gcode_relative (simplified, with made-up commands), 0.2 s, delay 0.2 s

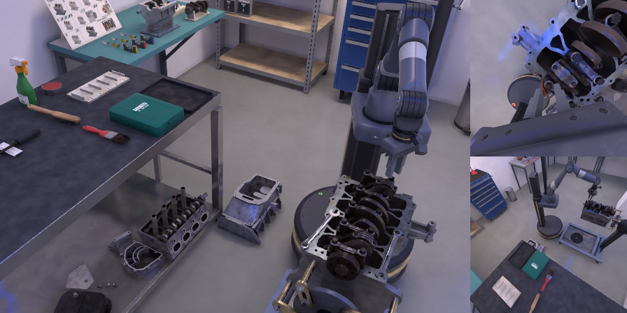R 598 -53 1034, 0 0 -100, 63 -78 0, 24. Base. Camera 1714 -377 1864, -80 -10 -60, -14 99 2

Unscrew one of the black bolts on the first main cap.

G91 G1 X-4.0 Y-11.0 Z4.7 A0.0 B0.0 C-5.9 S22.8
